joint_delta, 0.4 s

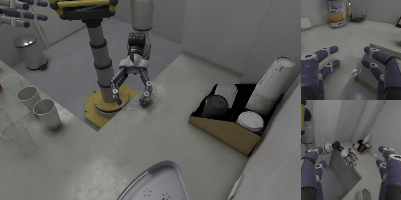R joints 56 44 -24 119 116 -67 45, 567 -116 425, 4 96 -27, 92 7 37, 202, tips 29 -117 235, 29 116 235, -29 116 235, -29 -116 235. L joints 4 -2 -8 133 2 -70 86, 742 224 47, 91 -19 -37, -20 -98 0, 94, tips 29 60 235, 29 -59 235, -29 -56 234, -29 58 234. Torso joints 620. Camera 1418 259 813, -65 6 -76, 11 99 -2

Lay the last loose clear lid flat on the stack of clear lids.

L498503492500488505494501t500500500i500499500m500496501r500503501
